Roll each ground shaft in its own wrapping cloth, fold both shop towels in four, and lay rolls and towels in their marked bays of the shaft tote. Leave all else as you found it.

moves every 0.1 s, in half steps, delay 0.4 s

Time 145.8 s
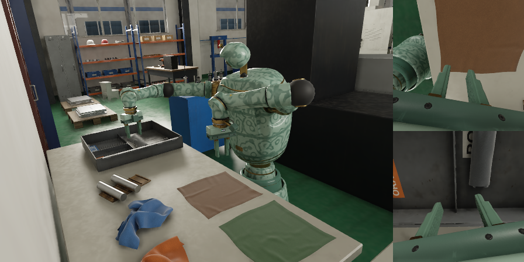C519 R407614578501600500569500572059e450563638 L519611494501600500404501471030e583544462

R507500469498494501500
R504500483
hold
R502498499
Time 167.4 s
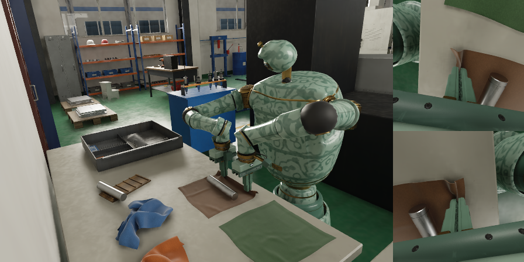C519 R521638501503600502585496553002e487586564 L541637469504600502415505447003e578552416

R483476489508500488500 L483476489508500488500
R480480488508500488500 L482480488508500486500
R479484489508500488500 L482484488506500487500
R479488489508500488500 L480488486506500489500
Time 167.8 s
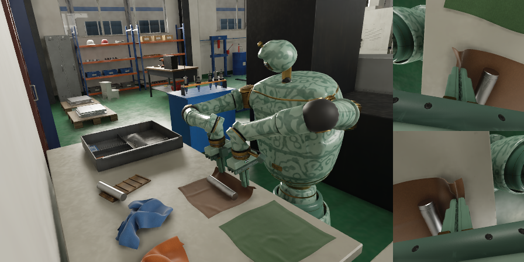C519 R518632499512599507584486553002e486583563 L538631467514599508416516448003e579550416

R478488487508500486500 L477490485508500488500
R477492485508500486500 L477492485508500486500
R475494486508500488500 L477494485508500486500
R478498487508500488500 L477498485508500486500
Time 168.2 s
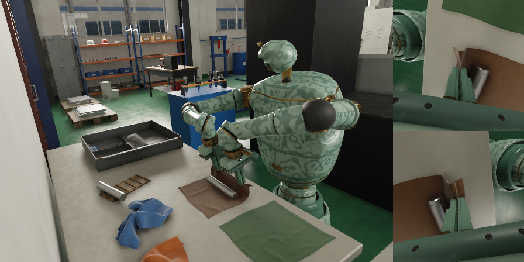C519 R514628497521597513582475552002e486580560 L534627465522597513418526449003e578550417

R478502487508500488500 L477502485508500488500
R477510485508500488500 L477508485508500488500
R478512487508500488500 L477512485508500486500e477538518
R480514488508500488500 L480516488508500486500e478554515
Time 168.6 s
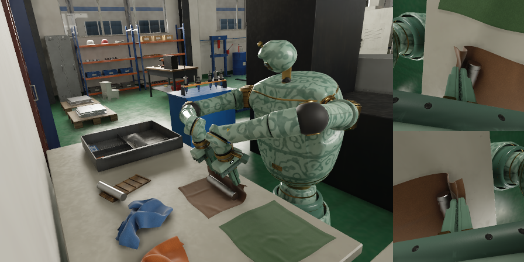C519 R509626493531593519579464550002e487577556 L529626462532593519421537451003e574553419

R483516489508500488500 L483518489506500487500e480560516
R488518492506500489500 L488518492506500489500e482560515
R492516495505500492500 L492518495505500492500e488554513
R494514496504500494500 L496516495504500494500e491542510
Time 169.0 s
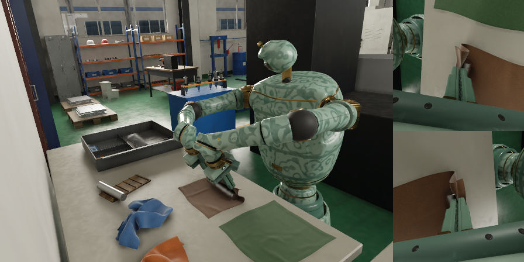C519 R504629490540589524575454547002e489576550 L524628459541588525425548454003e569558423

R495510498 L497512497e495526508
L500506500499500498500e496512506
R499500503500500500500
L500500500500500500500
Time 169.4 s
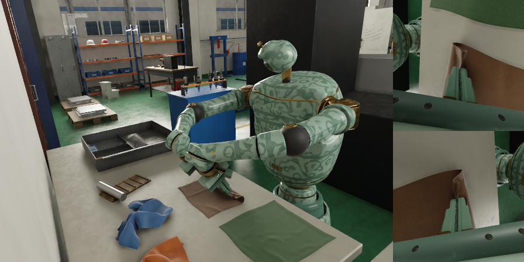C519 R502632489547584528571445545002e491577544 L521631457547583529429555456003e566571426

R500500500
hold
R501500502500500500514 L503498501500500500513
R497500499 L497498499
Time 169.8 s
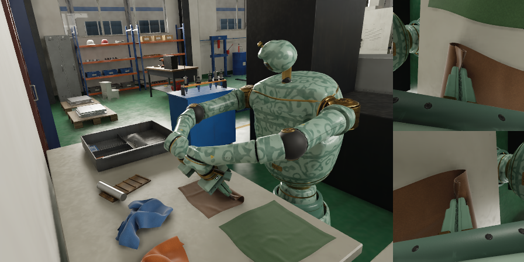C519 R501633489548583529570444544002e492578542 L521633457548583529430556456003e565574427

R492500495 L492500495
R491500493 L492500495
L497500497
hold
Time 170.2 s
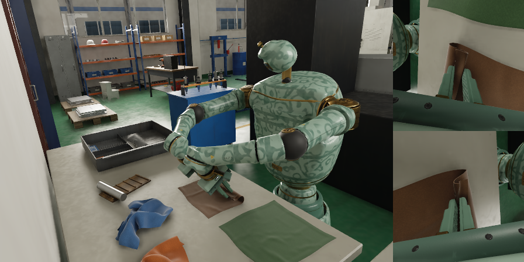C519 R501633489548583529570444544017e492578542 L521633457548583530430557457016e565574427

hold
hold
hold
R495498498 L495498498e498512505
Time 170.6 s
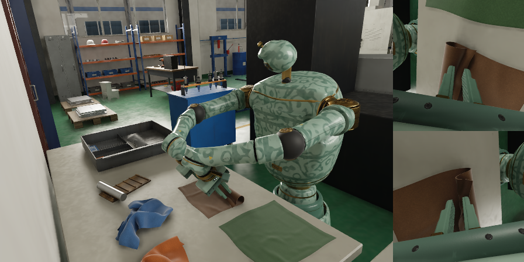C519 R500634487548583529570444544016e493577540 L519633456548582530430557457016e564575428

R492494495 L490496495e494516511
R488492492 L488492492e492512514
R487488494499500503500 L488490492498500501500e494508513
R490486495497500508500 L493486492494500507500e503502497
R491484499492500514500 L495484493492502512500e514494482
R492480501491498514500 L499480492489500517500
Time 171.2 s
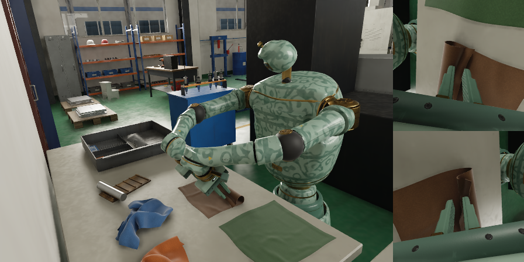C519 R498633487548583529570444544016e494577539 L518633455548582530430557457016e563576430

R493476503491498514500 L499476492489500517500
R493476503491500514500 L501474491491500514500
R493478505492500512500 L502476493494500511500
R496482506495500508500 L502482493495500508500
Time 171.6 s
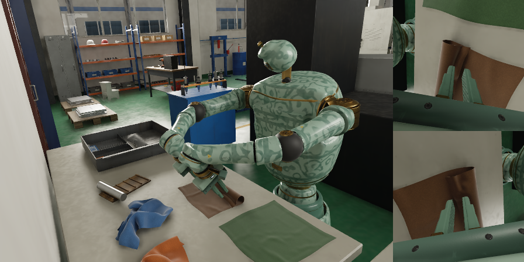C519 R496631486543586527573449546016e493574540 L516630453545585527427552455016e564577429

R498486505498500505500 L502486495496500506500
R499490503499500503500
hold
hold
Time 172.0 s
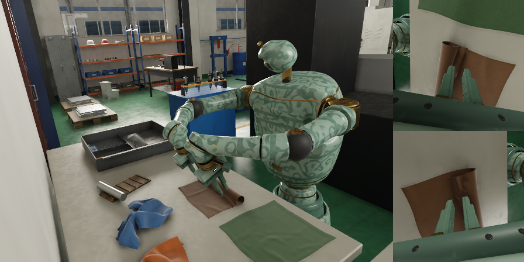C519 R494626486534592521577460549016e490572545 L516625451535591521422541452016e568574424

hold
R497498503499500503540 L503498501500504504540
R494496507498500505540 L503496501497510510540
R487492509496500506540 L505492502494514513540
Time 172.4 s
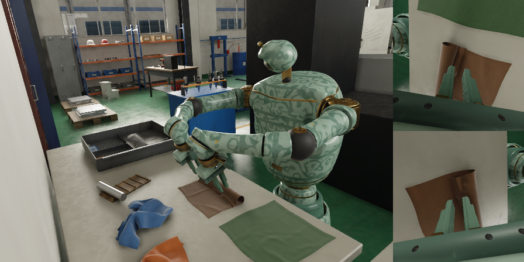C519 R493624487532593520578462550016e490570547 L516624451533593519421538451016e569572422

R483490513494500507523 L506490504493518516540
R482488514495500508500 L504490505492520518540
R482488514495500508500 L504492505493522520516
R479488512494500511500 L504492505491524521500
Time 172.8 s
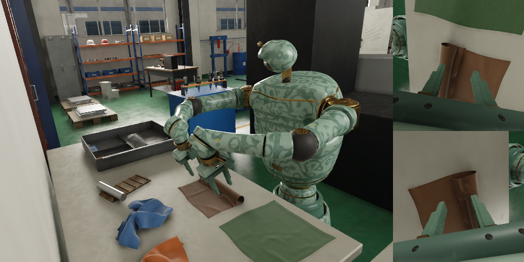C519 R492624488530594519579465550057e489570548 L516623451529594517418534455056e570573421

R479490512494500511500 L506492504491524521500
R480490510493500509500 L505494507493524520500
R482492509495500508500 L503496507493522520500
R482494509495500508500 L503496507491522521500
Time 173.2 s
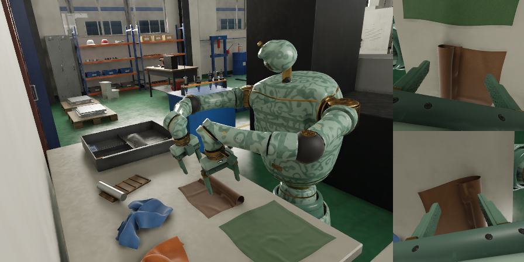C519 R488622490524596515581471551068e488569553 L517622452518598508408520466100e573573418

R483494506495498508500 L502498506490522519500
R483494506495500508500 L503498507487524516500
R485494506497500508500 L503500507484524515500
R482494505498500505500 L502500510482524514500
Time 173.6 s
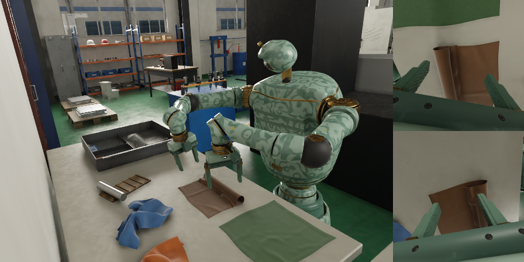C519 R484620492517598511583480552068e486568557 L518620453504600500402503482100e577576415

R482494505498500505500 L500498511482522514500
R482494505498500505500 L498498511482522514500
R482494505496500506500 L499500513482524514500
R484496502496500506500 L499500515481524512500
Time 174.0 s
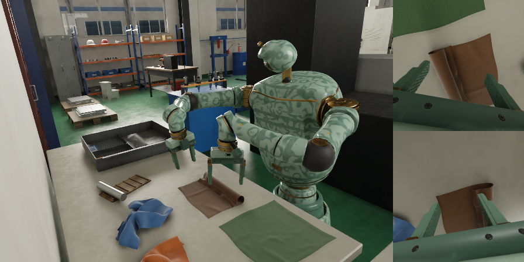C519 R480619493512599507583486553068e486567561 L518620454491599490400491499100e579578414

R485496501496500506500 L498500516481522512500
R485496501 L496500517482522514500
R485496501498500505500 L496500517482522514500
R488496502496500506500 L496498517483522513500e497520508
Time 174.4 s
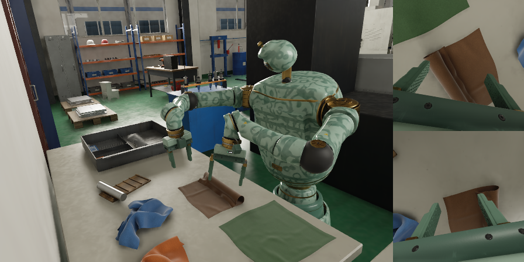C519 R476618494508600505584490554068e485566562 L518620457478595480403482518100e578579414

R488496502496500506500 L496498517482524514500
R490498502498500505500 L494498517482524514500
R494498500498500505500 L494500517482522514500
R496498501497500503500 L494500517481522512500
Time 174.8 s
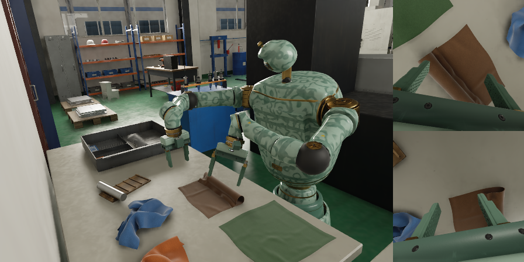C519 R473618494505600503584494554068e485566563 L517621460466590472410477536100e577581416

R498498501497500503500 L496500517479522512500
L494500517476520511500
L492500518476516509500
L492502518473516508500
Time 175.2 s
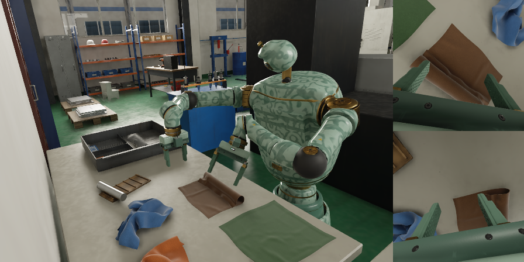C519 R471617494501600501584499554068e485566565 L515621464452582467420475554100e576585418

L493504520473516508500
L492504518473516508500
L490506519473516508500
L491510516473516508500
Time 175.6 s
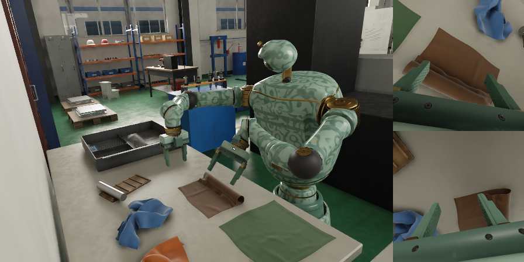C519 R471617494500600500584500554068e485566566 L514621467442572461430480568100e574587421

L494512513473514508500
L497514508477512507500
L498514505481510507500
L498518501487506509500
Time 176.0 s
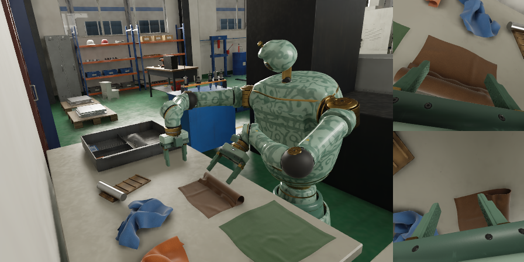C519 R471617494500600500584500554068e485566565 L512622471433560456439490579100e570589425

L500520500493502509500
L501514502496502506500
hold
L500498500500500500500
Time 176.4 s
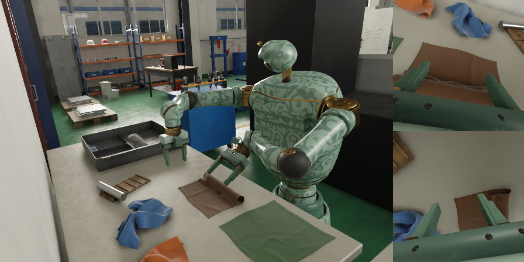C519 R471617494500600500584500554068e485566565 L511626473426548453446500584100e568591428

L502498499
hold
L503502501
L503506503
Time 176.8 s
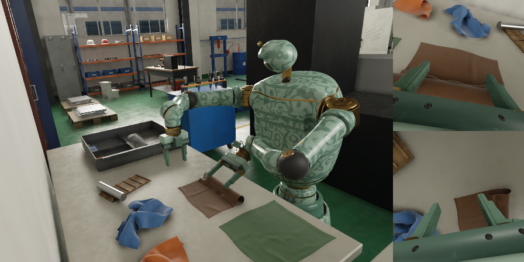C519 R471617494500600500584500554068e485566565 L511628473424544453447501585100e569592428

L504508505
L505508502
L505506502
hold
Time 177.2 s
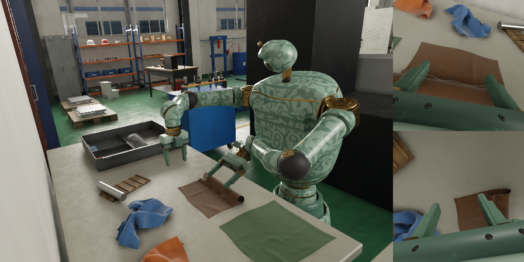C519 R471617494500600500584500554068e485566566 L511628473424545452447500585100e569593428

L503502501
L503504501
L503504501
L503504501
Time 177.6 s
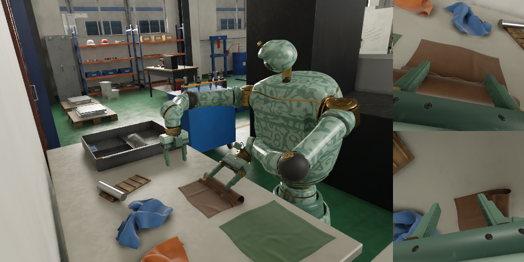C519 R471617494500600500584500554068e485566566 L512630473424545452447500585100e569594429

L503502501
L503502503
L503504503
hold
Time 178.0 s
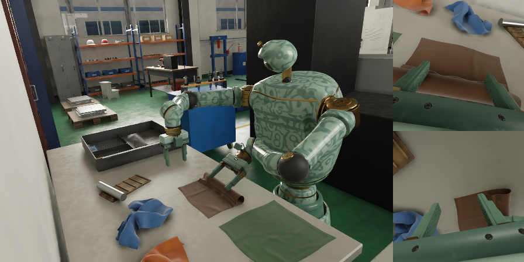C519 R471617494500600500584500554068e485566566 L512631473424545452447500585100e569595429

L500498500
hold
hold
hold
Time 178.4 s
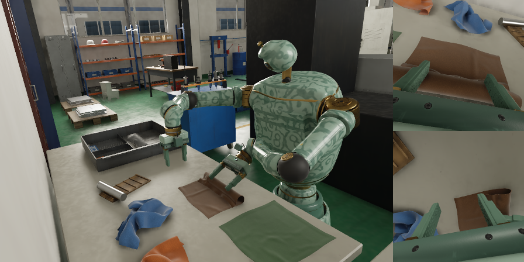C519 R471617494500600500584500554068e485566566 L512632474424544452447500585100e569595429

L503500501
hold
hold
hold
hold
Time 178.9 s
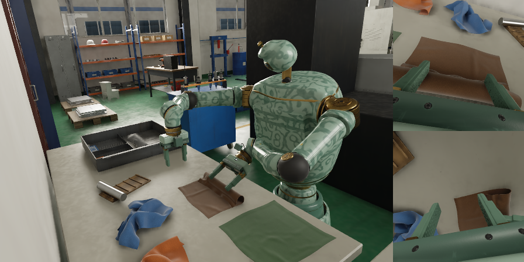C519 R471617494500600500584500554068e485566566 L512631474424545452447500585100e569595429

L499502498
L492504495
L486508491
L486510491
L486510491
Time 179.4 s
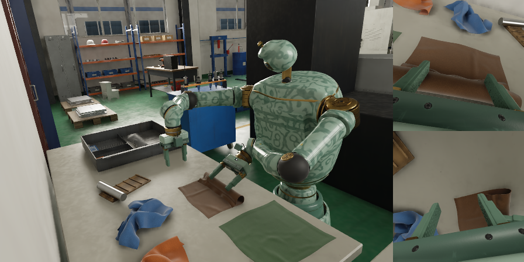C519 R471617494500600500584500554068e485566566 L512632474424545452447500585100e569595429

L486512491
L485510489
L485512489
L483512489
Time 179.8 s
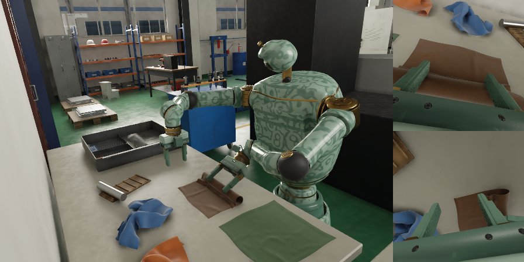C519 R471617494500600500584500554068e485566566 L509632472424544452447501585100e569593429

L483512489
L485512489
L486512491
L486510491
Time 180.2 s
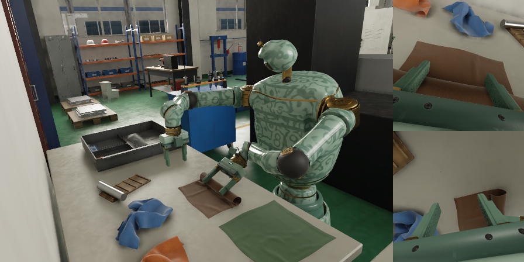C519 R471617495500600500584500554068e485566566 L506633470424544452447501585100e568591428

L483510489
L482512488
L483514489
L483512489
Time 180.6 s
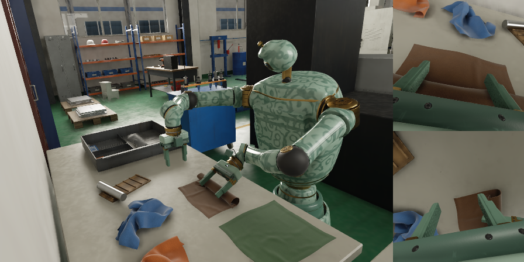C519 R471617495500600500584500554068e485566565 L502634467424544452447501585100e568589428

L483512489
L483512489
L483512489
L483512489
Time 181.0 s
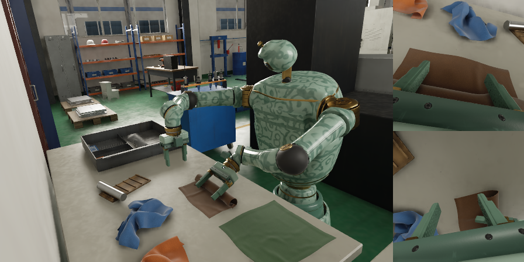C519 R471617495500600500584500554068e485566566 L498635465424544452447501585100e567587428

L483512489
L486510491
hold
hold
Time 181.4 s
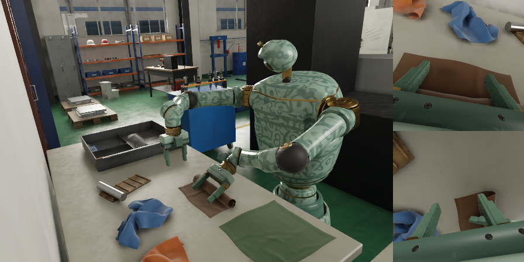C519 R471617494500600500584500554068e485566565 L494636462424545452447501585100e567586428

hold
hold
L499506498
L491506493
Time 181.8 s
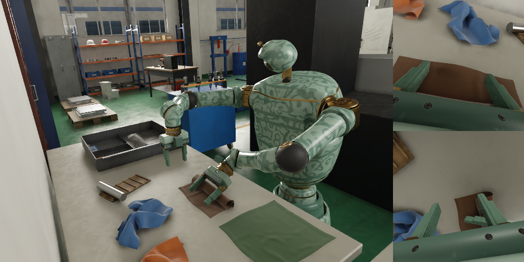C519 R471617495500600500584500554068e485566566 L492637461424545453447500585100e567585428

L488508492
hold
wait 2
L500500500
L499502498
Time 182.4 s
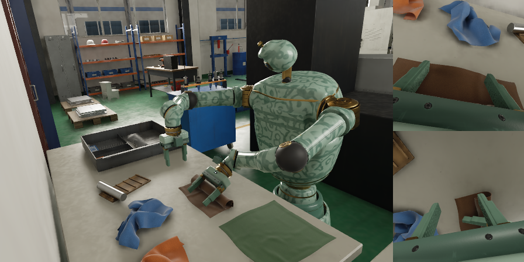C519 R471617495500600500584500554068e485566566 L490638460424545453447500585100e566585428

hold
L499500498
L497496497
L497494497
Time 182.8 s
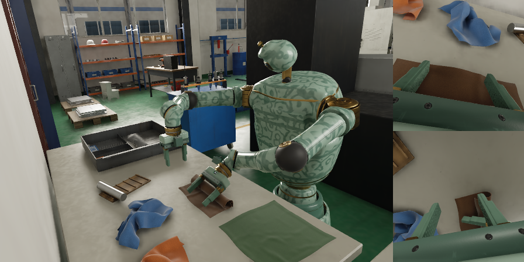C519 R471617495500600500584500554068e485566566 L490638460424545453447500585100e566585428

L497488499
L503484501
L514478508
L525474514
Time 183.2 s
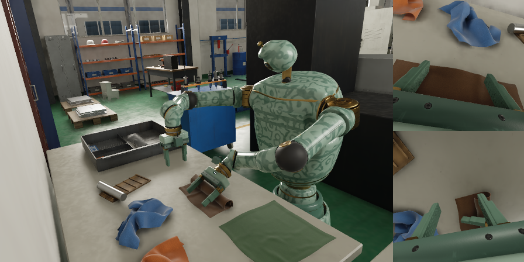C519 R471617494500600500584500554068e485566566 L489638459424545453447500585100e566585428

L535472523
L539472528
L538478526
L531484520
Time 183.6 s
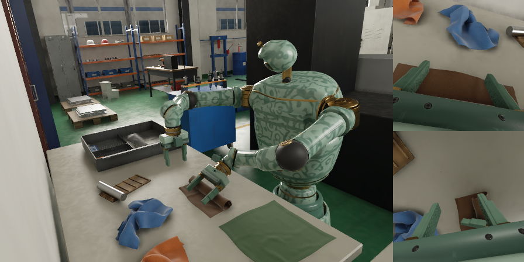C519 R471617494500600500584500554068e485566566 L490635460424545452447500585100e567584427

L519492510
L508496503
hold
hold
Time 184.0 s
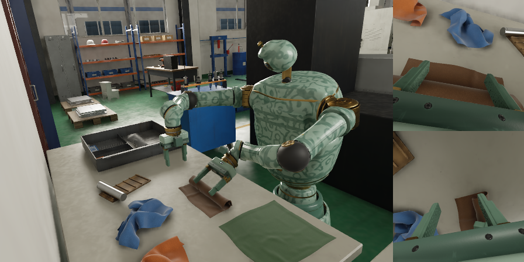C519 R471617494500600500584500554068e485566566 L498629465424545453447500585100e568584426

L501500502
L501506502
L500510500
L500510500
L503508501
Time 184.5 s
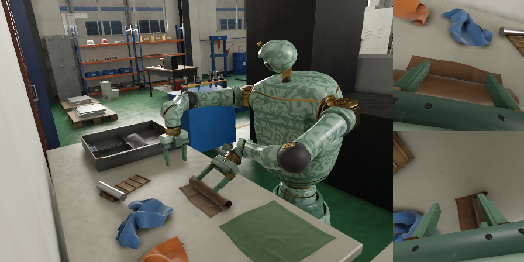C519 R471617494500600500584500554068e485566566 L500628466424545452447500585100e568585426

L503506501
L503504501e496496501
L503504501
L503504503
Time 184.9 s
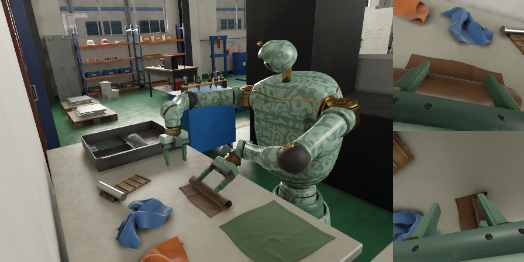C519 R471617494500600500584500554068e485566566 L500630466424545452447500585100e568586427

L500498500
L500498500
hold
hold
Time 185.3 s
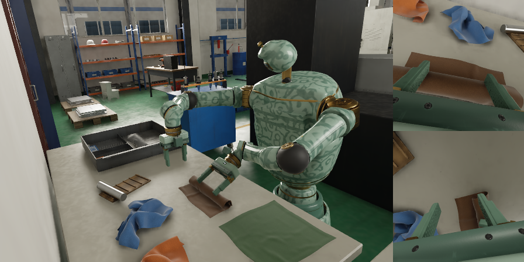C519 R471617494500600500584500554068e485566566 L500631466424544452447500585100e567586427

hold
hold
hold
L503500501
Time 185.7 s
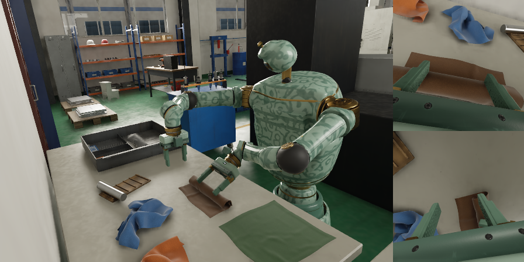C519 R471617494500600500584500554068e485566566 L500631466424545452447500585100e567586427

L503502501
L497504497
L488508492
L483510489
L483510489
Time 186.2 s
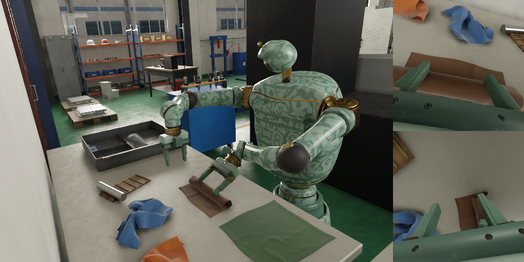C519 R471617494500600500584500554068e485566566 L500631466424545452447500585100e567586427

L483512489
L483512489
L483512489
L482514488
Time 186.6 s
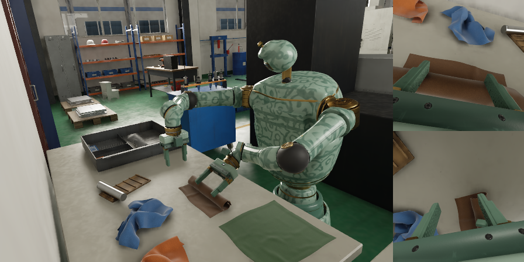C519 R471617495500600500584500554068e485566566 L498632465424544452447500585100e567585427

L482514488
L483512489
L483512489
L482512488
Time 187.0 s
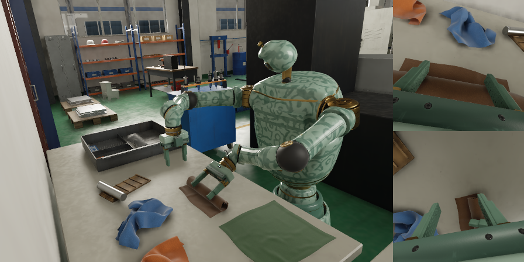C519 R471617495500600500584500554068e485566566 L494633462424544452447501585100e567585427

L482514488
L482514488
L482514488
L482512488
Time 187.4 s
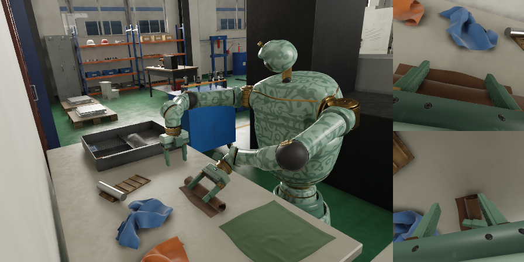C519 R471617495500600500584500554068e485566566 L490634460424544452447501585100e566584427

L482514488
L480514488
L482514488
L482514488
